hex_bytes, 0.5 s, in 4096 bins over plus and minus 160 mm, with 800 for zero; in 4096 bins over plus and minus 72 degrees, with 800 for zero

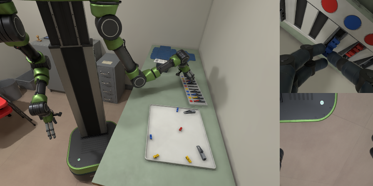R -565 824 621, 7 99 -13, 33 -15 -93, 126, tips 0 -75 146, 12 74 147, -12 74 147. L 427 597 958, 64 76 -14, -29 40 87, 0, tips 0 10 145, 12 -10 147, -12 -4 145. Base. Camera 1476, 2 62 79, 100 -3 0

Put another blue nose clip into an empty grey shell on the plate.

8027FB7FE80080080000080080080080080080080080080084A84B8498F7873791FEE800800800800800800800800800800800800
